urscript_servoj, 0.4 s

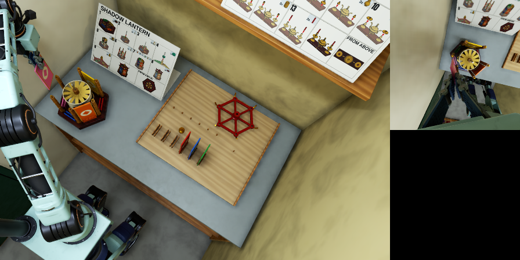R joints -49 31 -1 62 1 87 19, 405 421 355, -1 0 -100, 49 -87 0, 4. Torso joints 376. Base. Camera 156 -275 1321, 34 9 -93, 53 -84 12
servoj([-0.8478, 0.5425, -0.0121, 1.0877, 0.0111, 1.5199, 0.3269])
rq_move(248)
set_torso([0.376])
set_base([0.000, 0.000, 0.0000])

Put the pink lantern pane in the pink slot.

servoj([-0.8461, 0.5357, -0.0106, 1.1547, 0.0110, 1.4559, 0.3260])
rq_move(255)
